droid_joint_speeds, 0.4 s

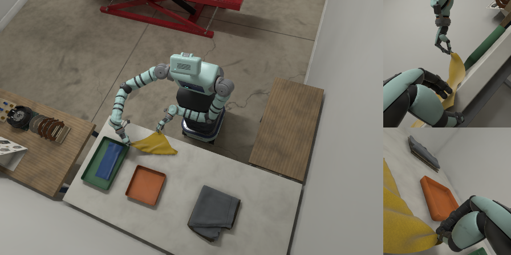R joints 60 67 -34 79 118 -59 -17, 648 -294 114, 20 20 -96, 68 68 28, 0, tips 11 31 102, 17 34 102, 4 34 103. L joints 43 -3 -69 91 -26 -86 99, 446 -179 -4, 68 -19 -71, -68 20 -70, 36, tips 13 -15 104, 18 -64 106, 4 -64 105. Torso joints 172. Base. Camera 856 421 1580, -30 -21 -93, -35 93 -10

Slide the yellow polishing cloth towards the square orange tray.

[0.00, 0.00, 0.00, 0.00, 0.00, 0.00, 0.00, 1.00, 0.000, 0.000, 0.000, 0.000, 0.000, 0.000, 0.000, 0.000, 0.000, 0.27, 0.03, -0.05, -0.16, 0.21, -0.05, 0.19, 0.56, 0.000, 0.000, 0.000, 0.000, 0.000, 0.000, 0.000, 0.000, 0.000, 0.001, 0.000, 0.000, 0.000]
